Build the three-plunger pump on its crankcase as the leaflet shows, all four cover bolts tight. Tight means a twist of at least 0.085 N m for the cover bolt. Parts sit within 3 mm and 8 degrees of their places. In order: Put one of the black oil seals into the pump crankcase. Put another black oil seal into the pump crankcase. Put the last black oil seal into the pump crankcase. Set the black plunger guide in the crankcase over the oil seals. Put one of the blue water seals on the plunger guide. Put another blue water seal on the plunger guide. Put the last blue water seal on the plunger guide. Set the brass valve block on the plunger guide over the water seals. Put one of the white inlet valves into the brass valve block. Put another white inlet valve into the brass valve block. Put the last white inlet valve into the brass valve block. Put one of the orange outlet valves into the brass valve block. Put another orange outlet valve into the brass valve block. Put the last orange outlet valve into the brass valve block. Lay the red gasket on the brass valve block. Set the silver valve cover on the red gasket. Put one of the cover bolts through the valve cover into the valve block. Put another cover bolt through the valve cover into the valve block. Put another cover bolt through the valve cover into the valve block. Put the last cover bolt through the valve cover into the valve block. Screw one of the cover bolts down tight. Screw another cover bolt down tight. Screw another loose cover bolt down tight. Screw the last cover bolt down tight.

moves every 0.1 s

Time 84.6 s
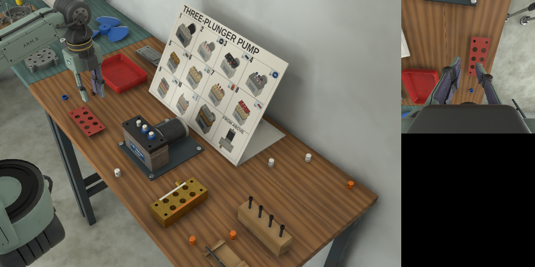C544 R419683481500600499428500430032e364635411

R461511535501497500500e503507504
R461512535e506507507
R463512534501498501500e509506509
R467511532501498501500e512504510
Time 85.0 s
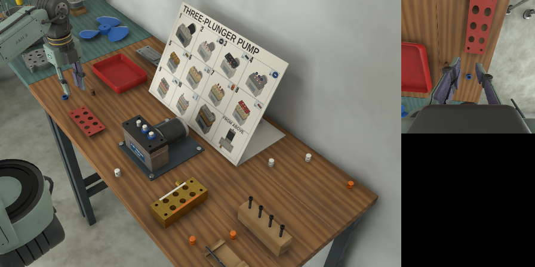C544 R402688496501600499431500428032e367638414

R471511527501498501500
R477510521
R484509515501499500500
R490509510
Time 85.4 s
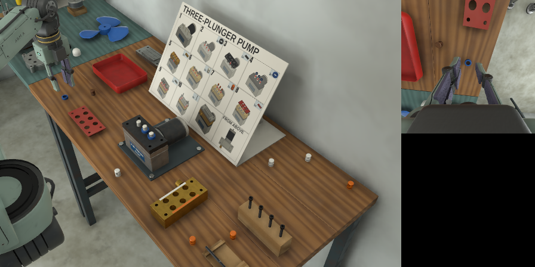C544 R391693505501600499433500426032e371641418

R495507506
R498504503
hold
hold
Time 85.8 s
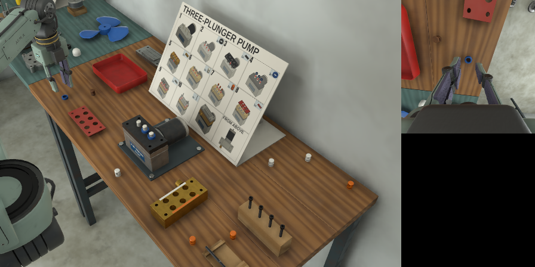C544 R389695507501600500433500426032e372642419

R500508500
R501516499
R501518499
R500514500
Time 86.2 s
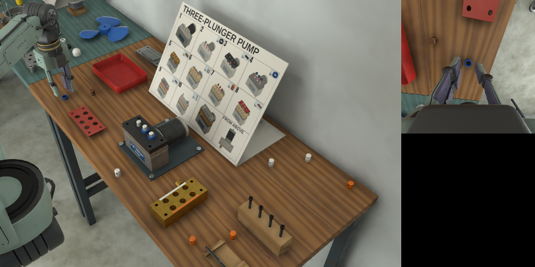C544 R390700507500600500433500426032e371645418

R500511500
R500509500
R500506500
R501505500
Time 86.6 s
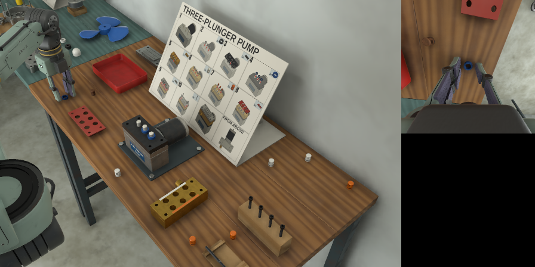C544 R389704507500600500433500426032e371647418

hold
hold
R500500500500500500479
hold
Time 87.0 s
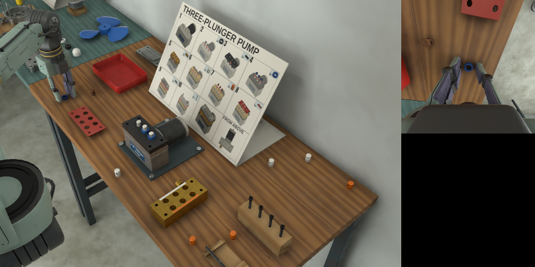C544 R390705507500600500433500426031e371647418

hold
hold
hold
hold
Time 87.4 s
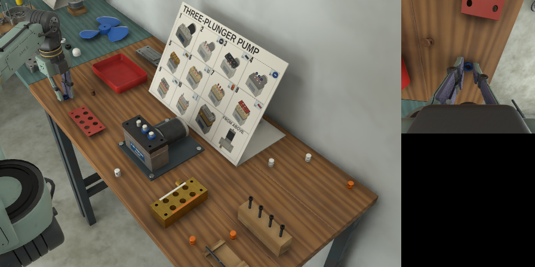C544 R390705507500600500433500426018e371647418

hold
hold
hold
hold
R502488498e499491499
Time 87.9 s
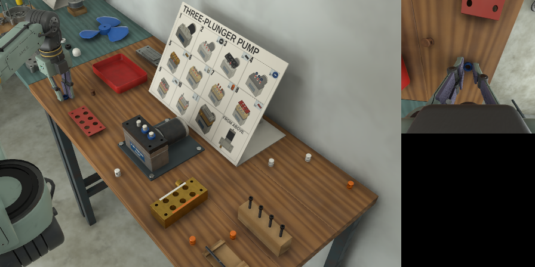C544 R390705507500600500433500426018e371647418

R506477494e497484497
R518472485
R529476475500499500500
R535480470500498500500
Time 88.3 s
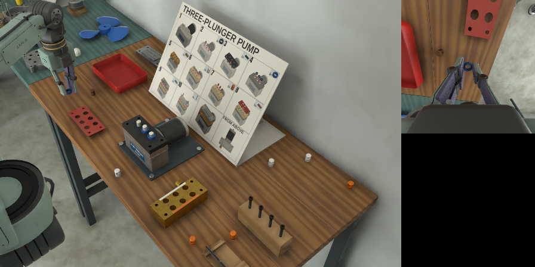C544 R397694501500600501433501426018e367641415

R537484468e491491492
R539485467499499500500e493489492
R539486466499499500500e496490495
R539486466499498499500e499493498
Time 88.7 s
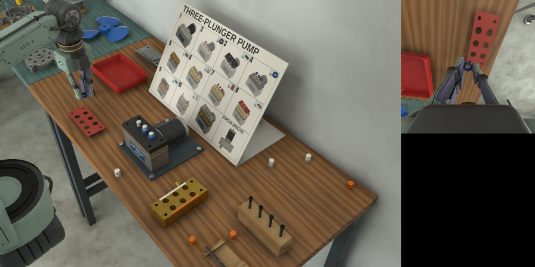C544 R414688487499600501435500424018e364637411

R540486467e501491499
R539486467e504490501
R541486466499499500500e506491503
R540486467499498500500e509490505
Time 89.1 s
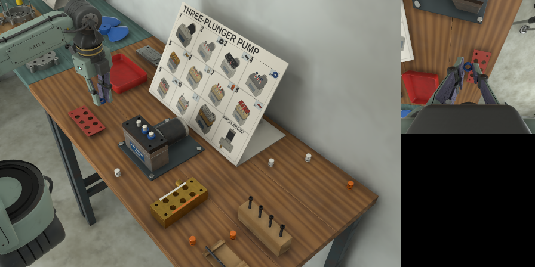C544 R431682472500600501436501423018e365633411

R540486467e511488506
R540486467499499499500e513489507
R538487468e513490507
R531491474499499499500e513492507
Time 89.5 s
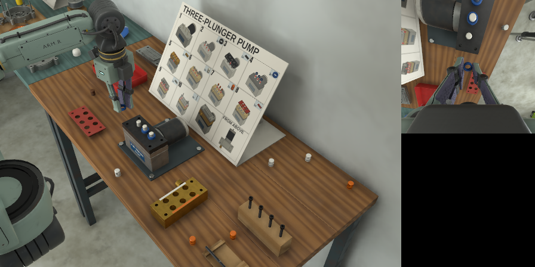C544 R447676458500600501437500422018e370628414

R525495479e511494506
R518498485
R514501489
R508504493500500500500
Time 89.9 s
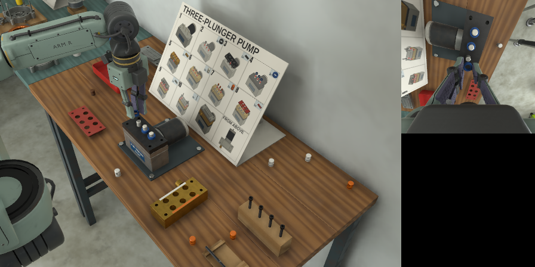C544 R456674451500600500438500422018e374626416

R504507497
R501505499
hold
hold
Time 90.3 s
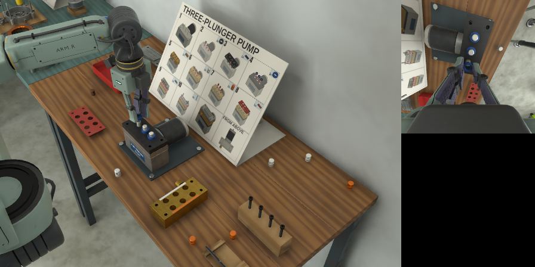C544 R457676450500600500438500422018e374627417

hold
R500502500
R500504500
R499504500
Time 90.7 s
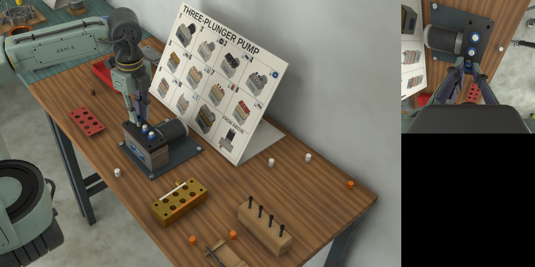C544 R457677450500600500438500422018e374628417

R499504500500501500500
R500504500500507500500
R500504500500513500500e500503501
R500504500500515500500e500503501
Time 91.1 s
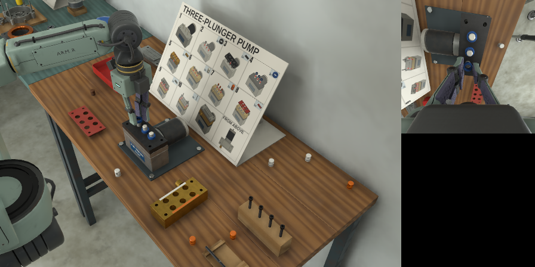C544 R457679450500600500428500430018e374629417

R500504501500516500500e499505501
R500504500500516500500
R500503500500515500500
R500502500500510500500
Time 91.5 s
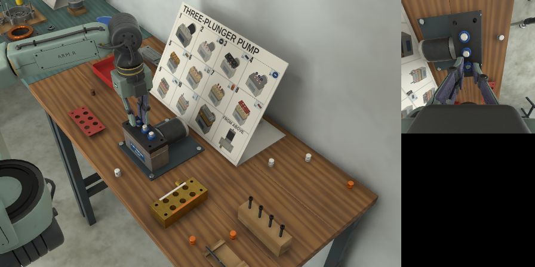C544 R457680450500600500415500448018e374632418

hold
hold
R500502500500493500500
R500504500500488500500
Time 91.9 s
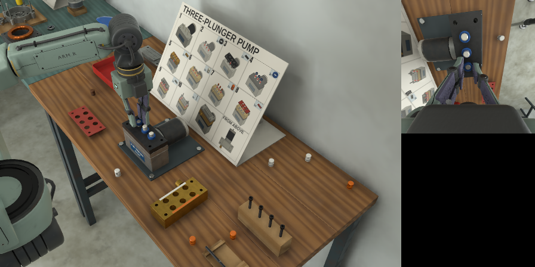C544 R457681450500600500417500444018e374632418

R500504500500490500500
R500503500500494500500
R500502500
hold
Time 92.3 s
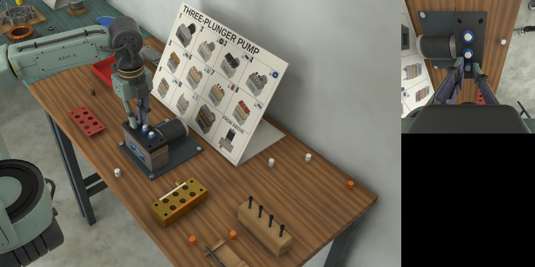C544 R457682450500600500422500438018e373633418

hold
hold
R500500500500500500515
R500500500500500500511
hold
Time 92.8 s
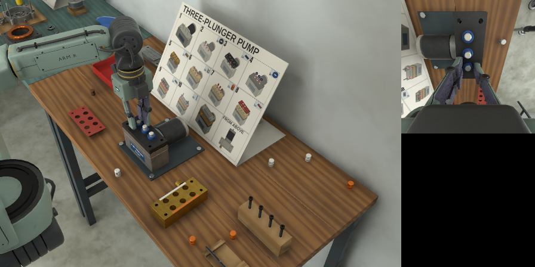C544 R457682450500600500422500438028e373633418

hold
hold
hold
R500493500e501494499
R500481500e502487498
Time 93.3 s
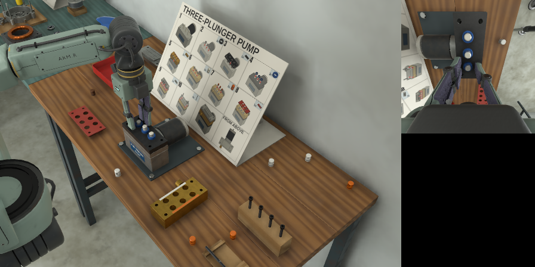C544 R457681450500600500422500438029e374632418

R505477491500508500540e504488499
R514485474500522500540e507495503
R522496461500533500540e510502507
R525505457500538500538e513507510
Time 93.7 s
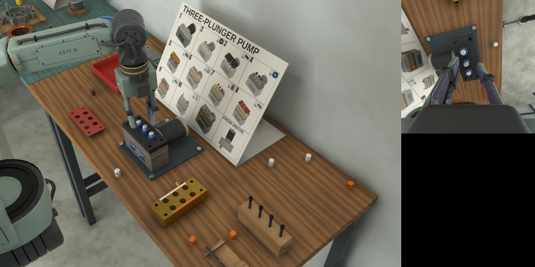C544 R463675441500600500407500462042e376629419

R524511458500539500500e516512512
R524513457500540500500e519512513
R523514457499539500500e522513514
R524514457499540500500e526513515
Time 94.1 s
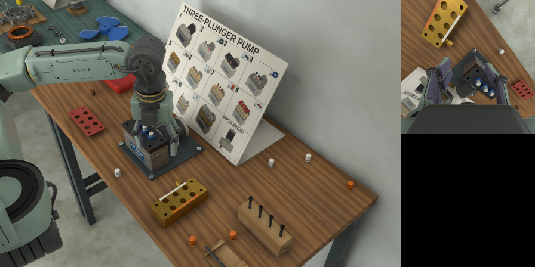C544 R473680422500600501402500519072e384634424

R523515459499539500500e528511514
R521516462499536500500e529512513
R518517467500530500500e528511511
R514517475500522499500e521512508
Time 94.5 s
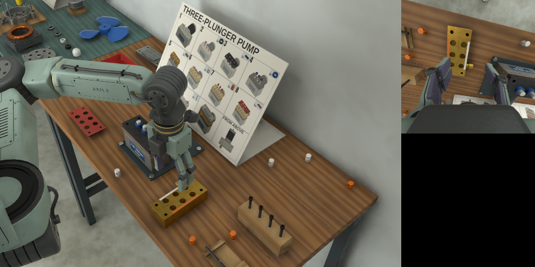C544 R482687406499600501426499567072e397638430

R509515484499513499500e512510505
R505513491
R503510495
hold
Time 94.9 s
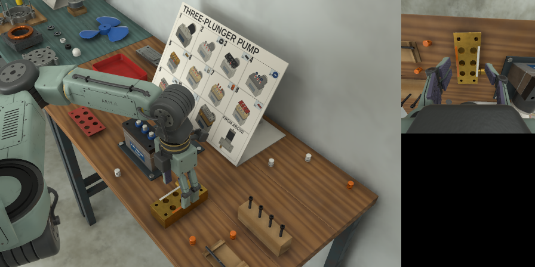C544 R485693401500600500434500575072e401642432

R500501500500500500500
hold
R500500500
R500504500
R500513500
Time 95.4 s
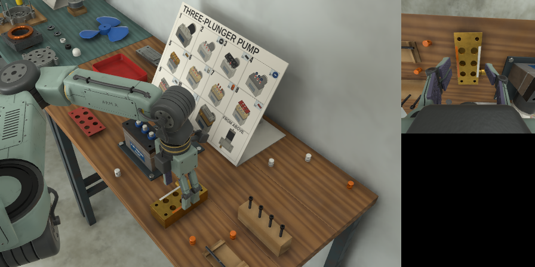C544 R485693401500600500434500576072e401642432

R499518500
R499516499
R500512499
R500509500
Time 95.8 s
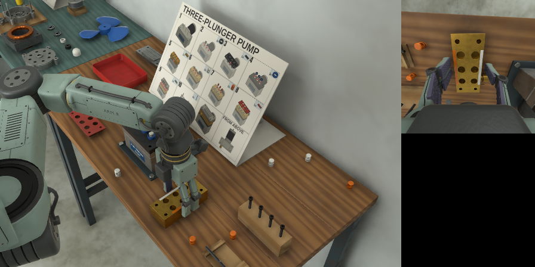C544 R485700401500600500434500575072e400646432

R500507500
R500506500e498500500
R500504500
hold
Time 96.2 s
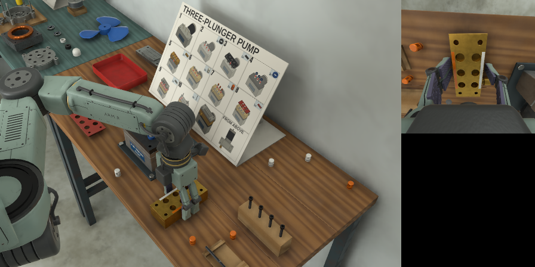C544 R485703401500600500434500575072e400647432

hold
R500500500500500500474
hold
hold
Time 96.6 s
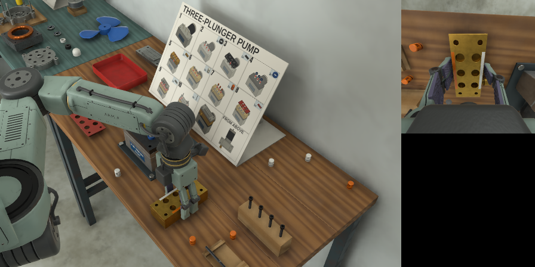C544 R485703401500600500434500575060e400647432

hold
hold
hold
hold
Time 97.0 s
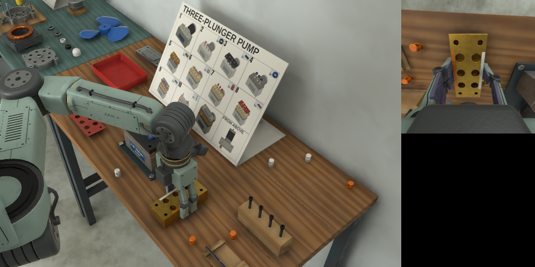C544 R485703401500600500434500575056e400647432

hold
hold
hold
R500488501500499500500
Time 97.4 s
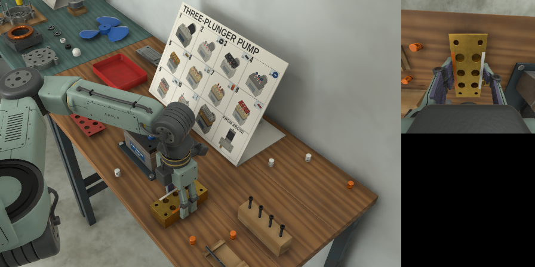C544 R485703401500600500434500575056e400647432

R500474501500495500500
R498459503500483500500e497474497
R495449507500471500500
R492449514500465500500
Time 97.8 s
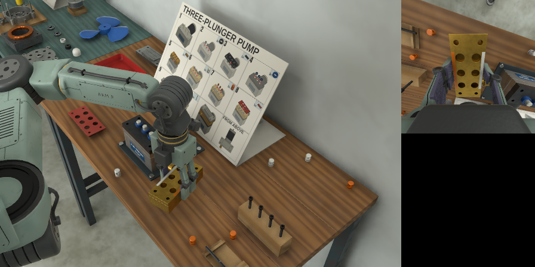C544 R484685403500600500415500552056e399638431

R489453522501462500500e481470489
R483464531501462500500e475475486
R479474538500463500500e471483485
R477483544500463500500e471489485
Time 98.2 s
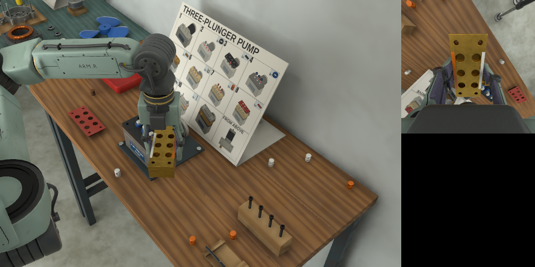C544 R476672417500600499400500497056e389628425

R476490545500463500500e474491485
R476494543501465500500e478492486
R477495541501467501500e482492488
R481496534501473501500e488493491
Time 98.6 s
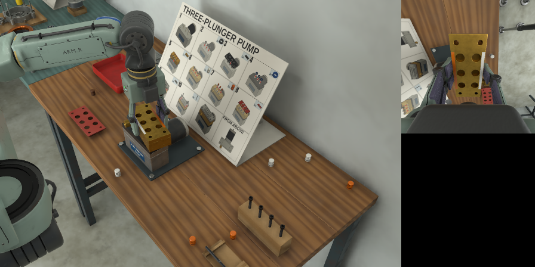C544 R466671436500600499414500448056e379626419

R486498527501480500500e492496494
R490500519501490500500e495500497
R493502514e496501498
R496504508500500500500e498504500
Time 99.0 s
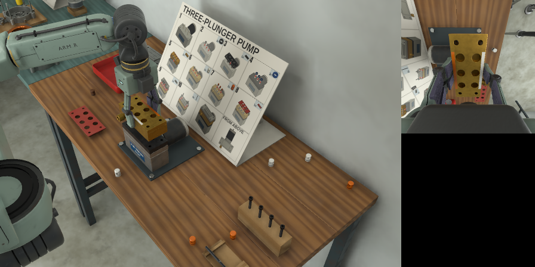C544 R461672444500600500422500437056e376625418

R498504504e499502500
hold
R500498500
R500497499
hold
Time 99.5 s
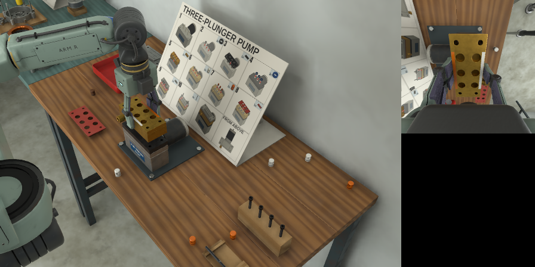C544 R461674444500600500422500437056e376626418

hold
R500500499
R500503499
R500505499
R500504500
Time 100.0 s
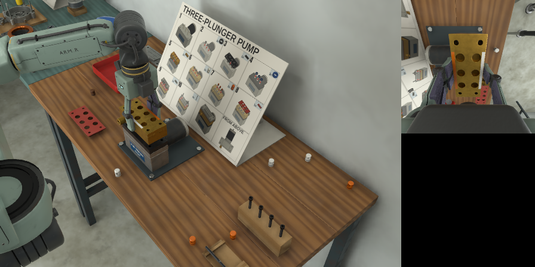C544 R461676444500600500422500437056e375628418

R500503500
R500503500
R500502499
R500502499
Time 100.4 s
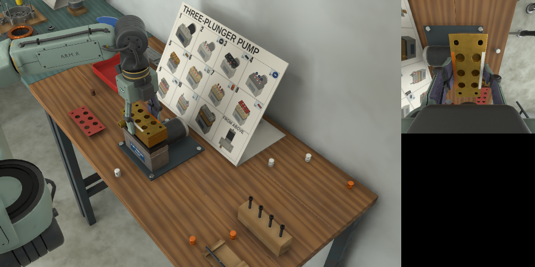C544 R461679444500600500422500437056e375629418

R500503500
R500502500
R500500500
hold
